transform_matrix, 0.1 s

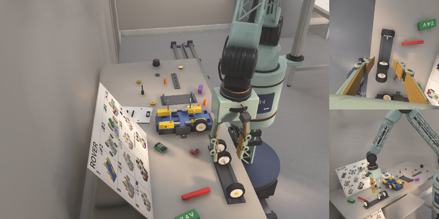R 627 -327 93, -1 0 -100, 2 -100 0, 75. Base. Camera 1337 -590 798, -81 6 -58, 10 100 -3
matrix: 1.000 0.020 -0.006 0.627 0.020 -1.000 0.002 -0.327 -0.006 -0.002 -1.000 0.093; gripper: 0.075
base: 0.000 0.000 0.000

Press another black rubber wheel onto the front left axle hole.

matrix: 1.000 0.021 0.000 0.627 0.021 -1.000 -0.001 -0.327 0.000 0.001 -1.000 0.093
base: -0.050 -0.001 0.000
